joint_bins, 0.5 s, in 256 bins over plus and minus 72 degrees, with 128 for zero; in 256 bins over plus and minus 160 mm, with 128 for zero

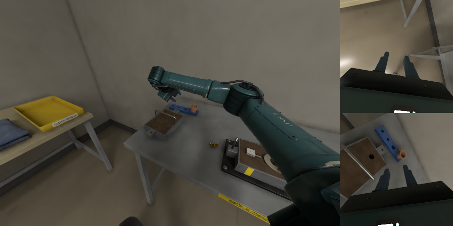R joints 94 20 -86 69 -135 101 19, 653 -222 209, 46 -56 -69, 20 -69 70, 37. L joints 91 88 -65 120 -96 95 47, 402 423 244, 42 12 -90, 29 -96 1, 41. Torso joints 377. Base. Camera 115 -25 475, 80 -24 -55, -28 -96 0

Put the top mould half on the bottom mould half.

124 102 98 117 127 123 132 86 128 128 128 128 128 127 128 94 130 128 128 128
